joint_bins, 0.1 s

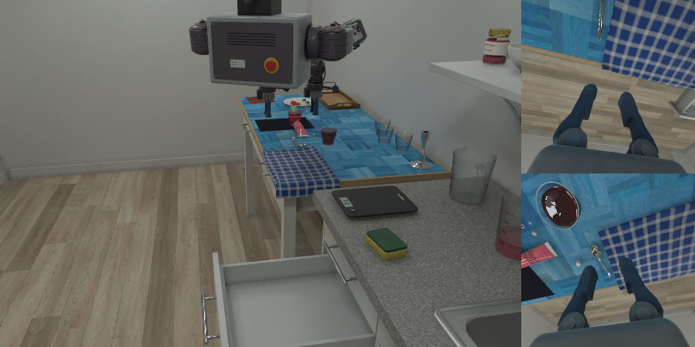R joints 93 9 63 78 65 -8 42, 411 -84 1032, 0 0 -100, -88 -47 0, 30. L joints 96 17 62 108 63 2 -63, 319 92 1033, 0 0 -100, -88 -47 0, 30. Torso joints 688. Base. Camera -1337 -510 1546, 85 33 -41, 35 -94 -1

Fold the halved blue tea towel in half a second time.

125 127 126 125 126 129 127 108 125 127 126 126 126 131 126 107 128 128 128 128
